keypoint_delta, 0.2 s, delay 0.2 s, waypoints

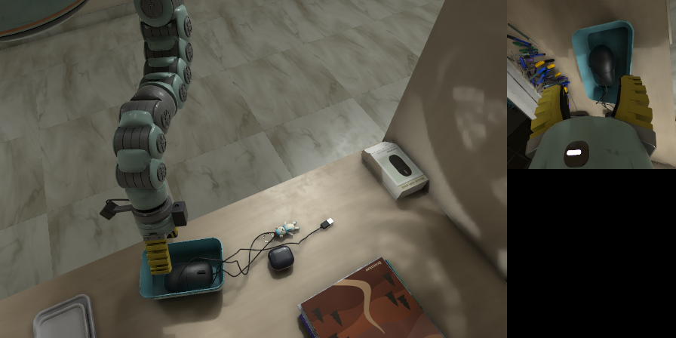R -200 614 230, 4 92 -38, -9 39 92, 67. Camera 747, -4 83 56, 100 4 0

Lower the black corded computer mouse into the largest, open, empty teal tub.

R501485501503494482499508520
